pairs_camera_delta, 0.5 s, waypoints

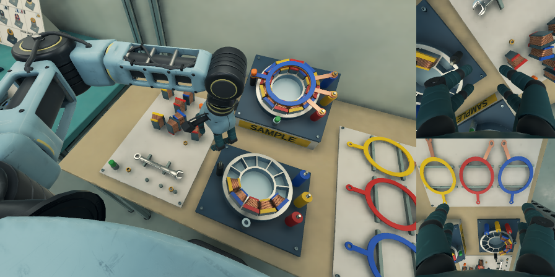R 450 60 336, 0 55 83, -38 77 -51, 112, tips 19 -66 131, 19 66 131, -19 66 131, -19 -66 131. L 16 -9 528, -7 46 89, -54 -77 35, 42, tips 19 29 131, 19 -29 131, -19 -28 131, -19 29 131. Base. Camera 1445, 0 -55 -83

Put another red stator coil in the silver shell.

R: position x=+0 y=+0 z=+0 index index_x=+0 index_y=+0 index_z=+0 | L: position x=-26 y=-39 z=+28 rotation rx=+5.1 ry=+20.1 rz=+32.3 grip=+2 thumb thumb_x=+0 thumb_y=+1 thumb_z=+0 index index_x=+0 index_y=+0 index_z=+0 middle middle_x=+0 middle_y=-2 middle_z=+0 ring ring_x=+0 ring_y=+1 ring_z=+0 | base forward=+0 left=+0 turn_left=+0.0
